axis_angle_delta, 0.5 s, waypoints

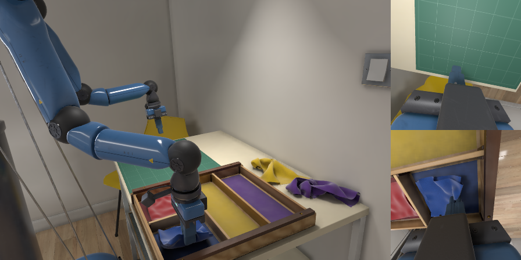R 376 -506 833, 0 8 -100, -1 -100 -8, 3. L 533 236 880, 8 -15 -99, -100 0 -8, 0. Base. Camera 195 -1021 1286, 37 88 -31, 91 -41 -7

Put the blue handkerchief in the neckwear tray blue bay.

right position: 0.0 -0.6 -1.4; rotation: -0.99 0.11 0.03 1.1; gripper: 0.0
left position: 0.1 0.0 0.0
base: 0.0 -0.1 0.0
